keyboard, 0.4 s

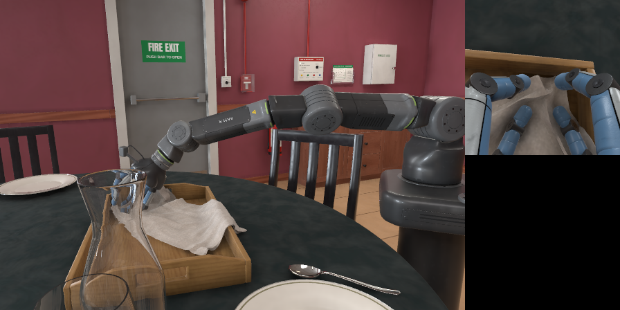R -312 308 850, -71 69 -14, 26 43 87, 44, tips 0 -30 147, 31 0 147, 0 30 147, -29 0 146. Camera 347, 0 21 98, 100 2 0

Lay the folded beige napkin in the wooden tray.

> d25 r43 s12 l2 x1
